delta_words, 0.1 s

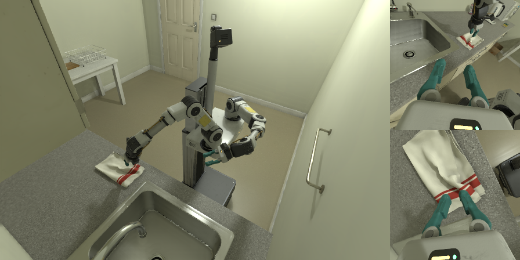R -321 832 689, -35 91 21, 73 13 67, 16. L 83 724 628, -93 35 -13, -16 -4 99, 36. Camera 1837, 2 65 76, 100 -3 0

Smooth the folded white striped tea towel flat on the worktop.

R left 23 down 13 away 5 tipaway 2 ccw 5 tipright 2 open 32 L right 0
